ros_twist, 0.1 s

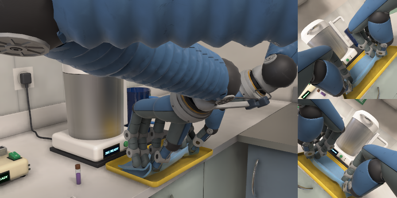R 620 -56 51, 34 1 -94, 92 19 33, 0, tips 26 62 198, 38 86 201, 7 82 199, -22 80 194. L 619 104 53, 30 -1 -95, -90 33 -29, 0, tips 27 -64 199, 38 -88 201, 7 -83 201, -22 -81 194. Camera 144 712 371, 61 -76 -21, -78 -63 -1

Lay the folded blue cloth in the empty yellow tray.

right_twist: {linear: {x: -0.013, y: -0.003, z: -0.003}, angular: {x: 0.00, y: 0.00, z: 0.00}}
right_gripper: {position: 0.000}
right_thumb: {thumb_x: 0.000, thumb_y: 0.000, thumb_z: 0.000}
right_index: {index_x: 0.000, index_y: 0.000, index_z: 0.000}
right_middle: {middle_x: 0.000, middle_y: 0.000, middle_z: 0.000}
right_ring: {ring_x: 0.000, ring_y: 0.000, ring_z: 0.000}
left_twist: {linear: {x: -0.018, y: 0.001, z: -0.006}, angular: {x: 0.00, y: 0.00, z: 0.00}}
left_gripper: {position: 0.000}
left_thumb: {thumb_x: 0.000, thumb_y: 0.000, thumb_z: 0.000}
left_index: {index_x: 0.000, index_y: 0.000, index_z: 0.000}
left_middle: {middle_x: 0.000, middle_y: 0.000, middle_z: 0.000}
left_ring: {ring_x: 0.000, ring_y: 0.000, ring_z: 0.000}
